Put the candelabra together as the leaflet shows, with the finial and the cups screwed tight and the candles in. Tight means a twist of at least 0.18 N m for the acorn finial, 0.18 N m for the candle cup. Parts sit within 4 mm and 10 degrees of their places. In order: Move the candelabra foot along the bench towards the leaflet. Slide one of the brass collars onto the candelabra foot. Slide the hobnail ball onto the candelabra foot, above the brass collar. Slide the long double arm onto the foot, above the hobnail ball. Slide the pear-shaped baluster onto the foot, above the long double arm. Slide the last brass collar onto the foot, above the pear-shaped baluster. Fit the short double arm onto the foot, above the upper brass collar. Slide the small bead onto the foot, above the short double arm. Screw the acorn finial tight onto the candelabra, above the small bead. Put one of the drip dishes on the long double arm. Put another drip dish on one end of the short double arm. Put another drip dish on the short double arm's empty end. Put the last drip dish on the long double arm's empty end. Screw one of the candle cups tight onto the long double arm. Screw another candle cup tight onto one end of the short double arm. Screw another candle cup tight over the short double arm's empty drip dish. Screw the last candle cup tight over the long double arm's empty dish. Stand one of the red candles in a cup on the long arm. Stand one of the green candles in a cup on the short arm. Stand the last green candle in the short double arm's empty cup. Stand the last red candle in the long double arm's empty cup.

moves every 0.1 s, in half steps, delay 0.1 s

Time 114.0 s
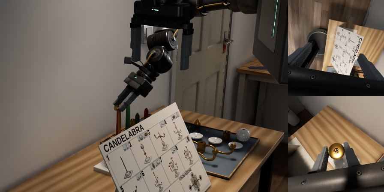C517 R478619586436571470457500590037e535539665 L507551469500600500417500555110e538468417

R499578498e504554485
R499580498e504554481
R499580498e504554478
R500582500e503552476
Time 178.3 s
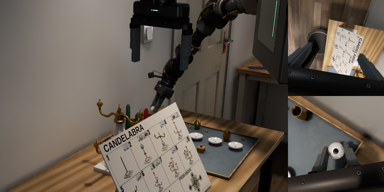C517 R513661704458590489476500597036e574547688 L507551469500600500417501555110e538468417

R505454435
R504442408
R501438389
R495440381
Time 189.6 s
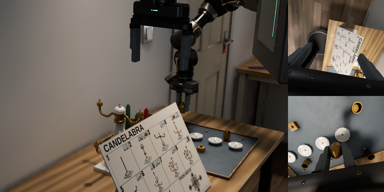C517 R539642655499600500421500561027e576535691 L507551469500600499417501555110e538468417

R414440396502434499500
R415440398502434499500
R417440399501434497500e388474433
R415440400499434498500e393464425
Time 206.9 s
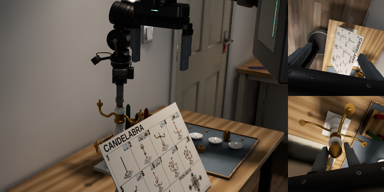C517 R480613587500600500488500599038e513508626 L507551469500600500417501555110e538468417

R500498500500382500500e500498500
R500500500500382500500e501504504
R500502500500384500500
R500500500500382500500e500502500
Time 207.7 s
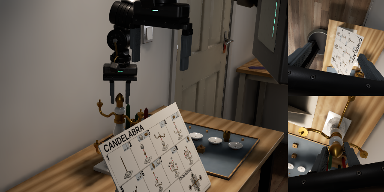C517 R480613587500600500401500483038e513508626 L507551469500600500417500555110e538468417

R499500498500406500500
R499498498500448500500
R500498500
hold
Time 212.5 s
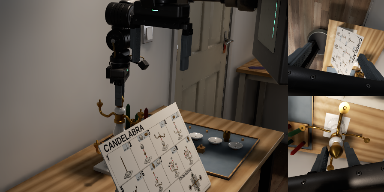C517 R480614587500600500493500400037e513523632 L507551469500600500417500555110e538468417

R502498499500382500500
R503500501500382500500
R501498502500384500500e499472491
R500500500500384500500
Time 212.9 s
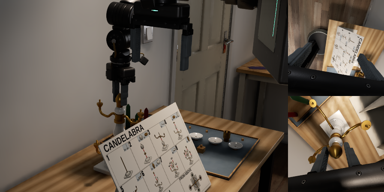C517 R480613587500600500566500425037e513518631 L507551469500600500417501555110e538468417

R500500500500382500500
R500498500500382500500e498470487
R501500502500384500500
R500500500500384500500
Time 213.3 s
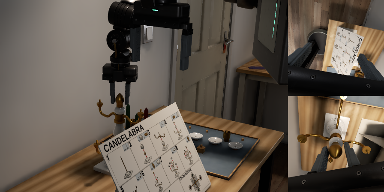C517 R480613587500600500600500497037e513513628 L507551469500600500417500555110e538468417

R500502500500382500500
R500500500500382500500e499492496
R501498502500382500500
R500500500500384500500e500498500
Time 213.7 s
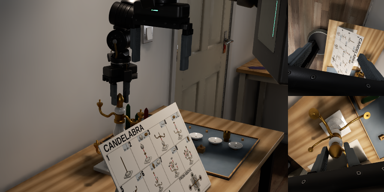C517 R480614587500600500571500570037e512509626 L507551469500600500417500555110e538468417

R498500501500382500500e501504504
R500500500500382500500
R500500500498382501500e502500506
R501500502500384500500
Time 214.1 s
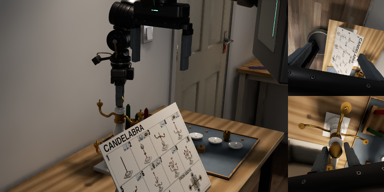C517 R480613587500600500498500600037e512509626 L507551469500600500417501555110e538468417

R501500502500382500500e501506504
R500498500500382500500
R503500501500382500500e501504504
R500498500500382500500
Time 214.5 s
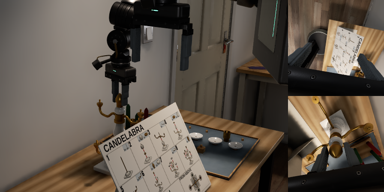C517 R480614587500600500426500568037e513509626 L507551469500600500417500555110e538468417

R501500502500382500500e501506504
R500500500500382500500e500502500
R502502499500382500500e501506504
R499500498500382500500
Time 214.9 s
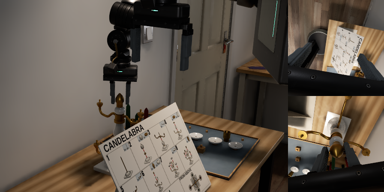C517 R480614587500600500400500493037e513509626 L507551469500600500417500555110e538468417

R500500500500382500500
R501498502500406500500
R502498499500450500500
R500500500
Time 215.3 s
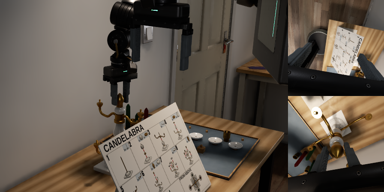C517 R480614587500600500429500430037e512506625 L507551469500600500417500555110e538468417

hold
R501500502500502500479
R501500502
R500500500500500500500
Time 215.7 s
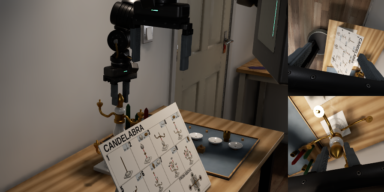C517 R480614587500600500430500429037e512506624 L507551469500600500417500555110e538468417

R500500500
hold
hold
R501500502500524500500
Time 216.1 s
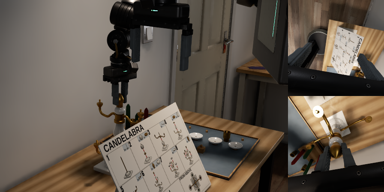C517 R480614587500600500430500428026e512506624 L507551469500600500417500555110e538468417

R501500502500568500500
R501500502500602500500
R501500502500616500500
R501500502500618500500
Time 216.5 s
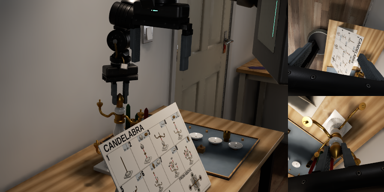C517 R480614587500600500405500469026e512508626 L507551469500600500417500555110e538468417

R501500502500618500500
R501500502500616500500
R501500502500618500500e501520509
R503500501500618500500
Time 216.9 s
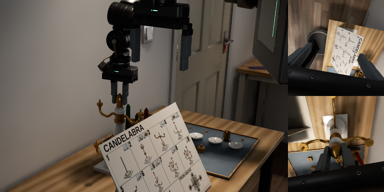C517 R480614587500600500412500548026e513514629 L507551469500600500417500555110e538468417

R503500501500618500500
R503500501498618501500
R503500501498616501500
R503500501500616500500e501508504 Le500500500
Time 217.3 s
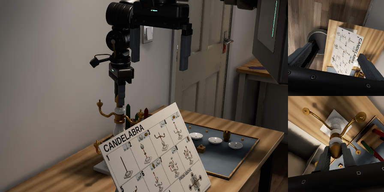C517 R480614587500600500475500597026e513519631 L507551469500600500417501555110e538468417

R503498501500616500500
R503498501500618500500e500496500
R503498501500616500500e498496501
R503498501500616500500e500496500
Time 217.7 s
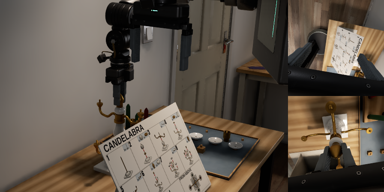C517 R480614587500600500553500585026e513520631 L507551469500600500417501555110e538468417

R503498501500618500500e498498501
R503498501500618500500e498498501
R501498502500618500500e500496500
R501498502500618500500
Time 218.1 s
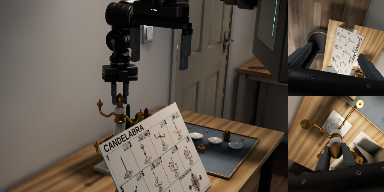C517 R480614587500600500598500521026e513520631 L507551469500600500417501555110e538467417

R501498502500618500500e499498503
R501498502500618500500
R501498502500618500500e500494500
R501498502500618500500e499500503
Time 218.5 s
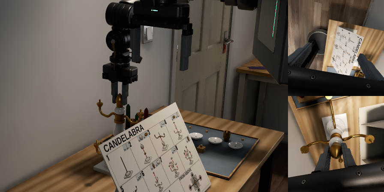C517 R480614587500600500582500443026e513520632 L507551469500600500417500555110e538468417

R501498502500618500500e500494500
R501498502500618500500e499500503
R501498502500616500500
R501498502500594500500
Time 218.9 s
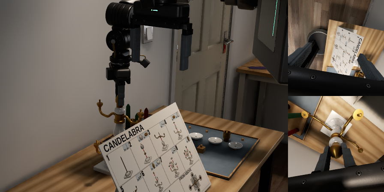C517 R480614587500600500515500401026e513520632 L507551469500600500417500555110e538467417

R501498502500550500500
R501498502500516500500
hold
hold
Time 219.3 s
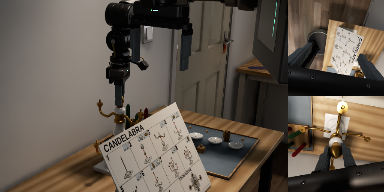C517 R480614587500600500483500402026e514523632 L507551469500600500417500555110e538468417

R501498502500498500514
R501498502500498500511
hold
R500500500500500500500
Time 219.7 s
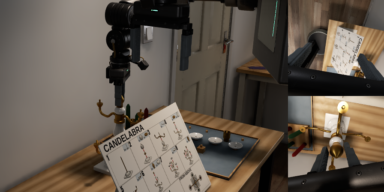C517 R480614587500600500483500401037e514523632 L507551469500600500417500555110e538468417

R500500500500492500500
R500500500500454500500e499484496
R502500499500412500500
R499500498500386500500
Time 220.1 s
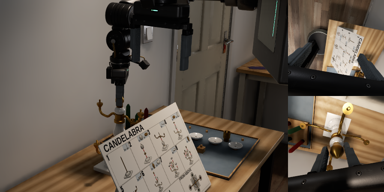C517 R480614587500600500503500400037e514522632 L507551469500600500417501555110e538468417

R502500499500382500500
R500498500500380500500e498470489
R500498500500380500500
R500498500500382500500
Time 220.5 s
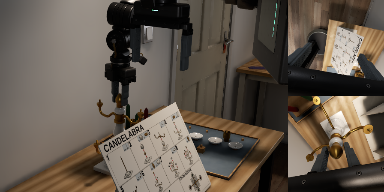C517 R480614587500600500575500433037e513517630 L507551469500600500417500555110e538468417

R500498500500382500500e499472491
R500500500500382500500
R500500500500382500500
R502500499500380500500
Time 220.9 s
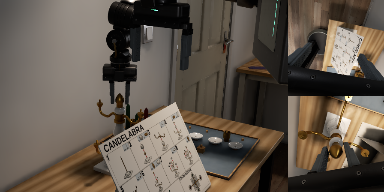C517 R480614587500600500600500508037e513511628 L507551469500600500417501555110e538468417

R501498502500380500500e500486493
R501500502500382500500e501496502
R500500500498380501500
R500500500498382501500e500498500
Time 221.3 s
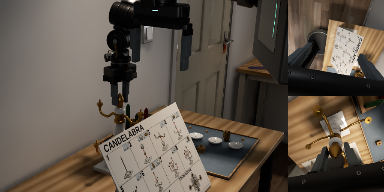C517 R480614587500600500561500579037e512509626 L507551469500600500417500555110e538468417

R500500500500382500500e500498500
R500500500500380500500e501504504
R500500500500380500500
R500498500500382500500e500502500
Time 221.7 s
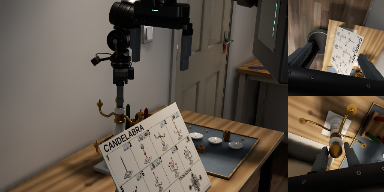C517 R480614587500600500484500599037e512509626 L507551469500600500417501555110e538468417

R500498500500380500500e500502500
R500500500500380500500e501504504
R500500500500382500500
R502500499500382500500e500500500
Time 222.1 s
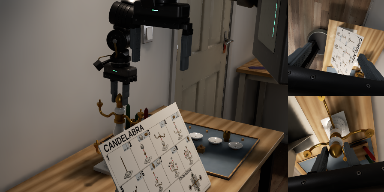C517 R480613587500600500417500555037e512509626 L507551469500600500417500555110e538468417

R502500499500388500500e501504504
R502500499500428500500
R500500500500468500500
hold
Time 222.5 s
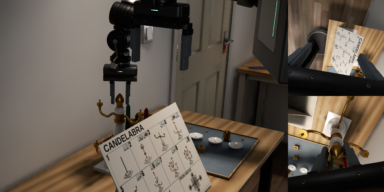C517 R480614587500600500400500496037e512509626 L507551469500600500417500555110e538468417

R500500500500500500479
hold
hold
hold
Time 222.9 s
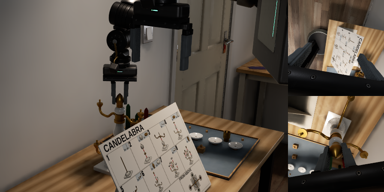C517 R480614587500600500400500495027e512508626 L507551469500600500417501555110e538468417

R503500501500508500500
R503500501500546500500
R503500501500586500500
R503500501500612500500
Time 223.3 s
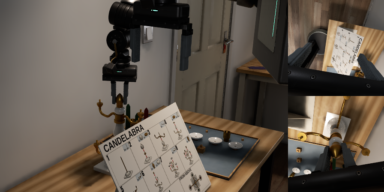C517 R480614587500600500401500514027e512509626 L507551469500600500417501555110e538468417

R501502502500618500500
R501500502500616500500
R501500502500618500500
R501500502500618500500
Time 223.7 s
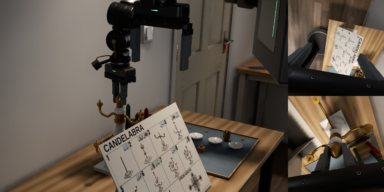C517 R480614587500600500441500581027e513515629 L507551469500600500417500555110e538468417

R503500501500618500500e502522511
R503500501500618500500
R503500501501618502500e501510504
R503500501501618502500e499504503
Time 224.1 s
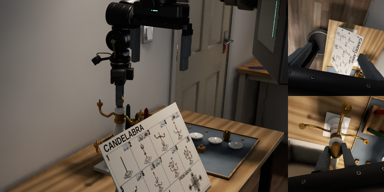C517 R480614587500600500519500598027e513520631 L507551469500600500417500555110e538468417

R503500501500616500500e502496499
R503500501500616500500e498498501
R503500501500610500500
R503500501500572500500
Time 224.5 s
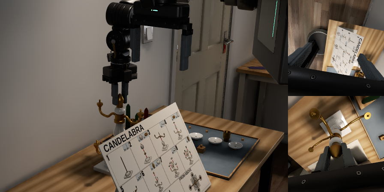C517 R480614587500600500583500555027e513520631 L507551469500600500417500555110e538468417

R503500501500530500500
hold
hold
R503500501500540500500e499486498 Le498500501
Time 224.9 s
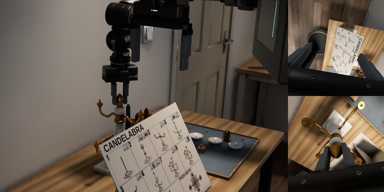C517 R480614587500600500594500535027e513521632 L507551469500600500417501555110e538468417

R503500501500578500500
R503500501500600500500e499492498
R503500501500602500500e498496501
R503500501500602500500e498496501
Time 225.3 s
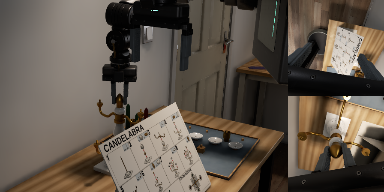C517 R480614587500600500599500485027e513520631 L507551469500600500417501555110e538468417

R503500501500604500500e499500503
R503500501500604500500
R503500501500598500500e499504503
R502500499500568500500
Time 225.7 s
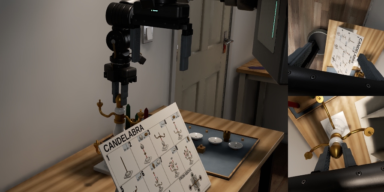C517 R480614587500600500568500426028e513520631 L507551469500600500417500555110e538468417

hold
hold
R500500500
hold
R500500500498526501500
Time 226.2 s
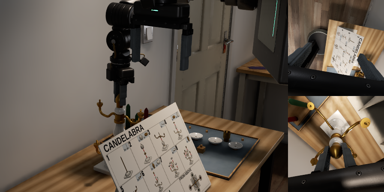C517 R480614587500600500551500414027e513520631 L507551469500600500417501555110e538468417

R500500500498568501500e501498502 Le502500499
R500500500500578500500
R500500500500550500500
Re500496500
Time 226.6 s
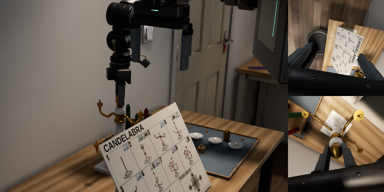C517 R480614587500600500521500402028e513520632 L507551469500600500417500555110e538468417

hold
hold
R500500500500502500519
hold
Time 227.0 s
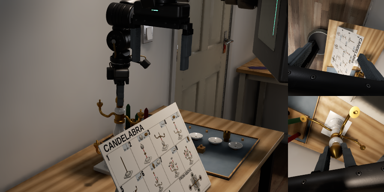C517 R480614587500600500514500401027e513520631 L507551469500600500417501555110e538467417

hold
hold
R503496501
R514482503
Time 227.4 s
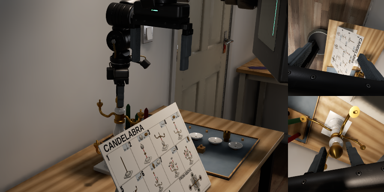C517 R480614587500600500513500401046e513520631 L507551469500600500417501555110e538467417

R528468506
R537472512
R544490523500502500505
R560518547
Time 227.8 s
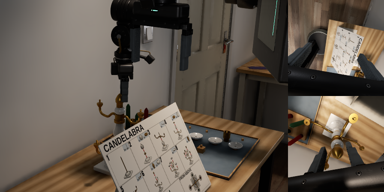C517 R485609588499600500513500401046e515517635 L507551469500600500417500555110e538467417

R576540565499502498512
R592558581499502498500
R599568588500504500510e555538591
R604572592e564544589
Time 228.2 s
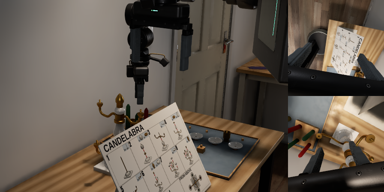C517 R499616599500600500512500401061e521522650 L507551469500600500417500555110e538467417

R603570590500504500500e573546588
R601568591e584548586
R600570592499504498500e591542583
R600574592499504498500
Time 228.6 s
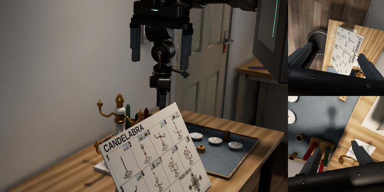C517 R519630617499600500509500400071e536531668 L507551469500600500417500555110e538468417

R598576591500504500500
R601580587
R601580584500504500500
R593576582
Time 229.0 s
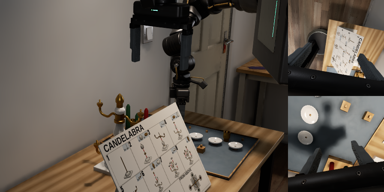C517 R539645636500600500507500400071e556539682 L507551469500600500417500555110e538468417

R580566577
R555552557501502502500
R532536534
R513520516
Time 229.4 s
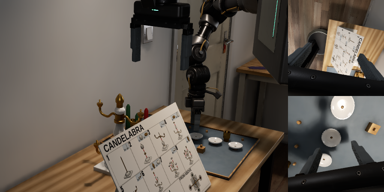C517 R555659650500600500505500400071e573543689 L507551469500600500417500555110e538468417

hold
hold
hold
hold
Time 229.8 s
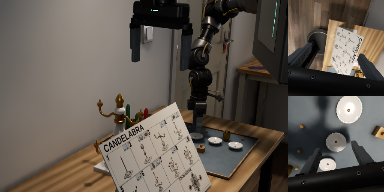C517 R557662652500600500505500400071e575544689 L507551469500600500417500555110e538468417

R502516499
R500534500
R500540500
R500534500
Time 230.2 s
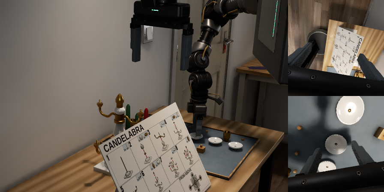C517 R557666652500600500505500400071e574546688 L507551469500600500417500555110e538468417

R499528498
R500522500
R502514499
hold
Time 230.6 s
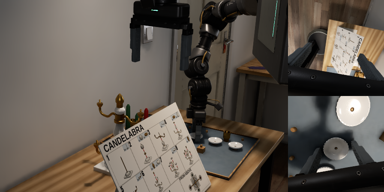C517 R557671652500600500505500400071e572550687 L507551469500600500417500555110e538468417

hold
hold
R500500500500500500472
hold
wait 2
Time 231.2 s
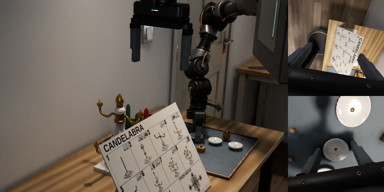C517 R557672652500600500505500400061e572551686 L507551469500600500417500555110e538468417

hold
hold
R500488500
R499470503
R499454503
